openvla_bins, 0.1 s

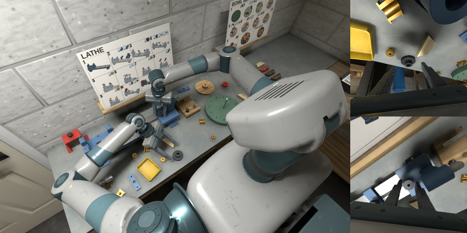R -84 -19 1026, -2 58 82, 99 10 -5, 40. L -19 172 939, 61 58 54, 26 -79 56, 80. Base. Camera 926, 1 -58 -82

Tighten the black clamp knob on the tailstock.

128 128 128 128 128 128 80 128 128 128 128 128 128 160 128 128 128
